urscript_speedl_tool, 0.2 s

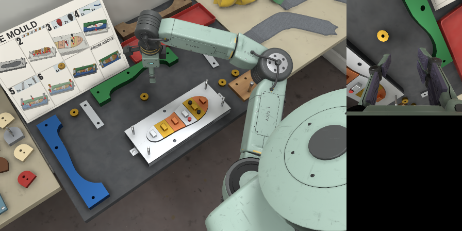R -55 933 714, 1 99 13, -1 -13 99, 53. Base. Camera 1038, 1 87 50, 100 -2 0

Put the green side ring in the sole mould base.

speedl(in_tool([0.178, 0.153, 0.097, -0.17, 0.27, -1.61]), a=5)
rq_move(143)
set_base([0.000, 0.000, 0.00])
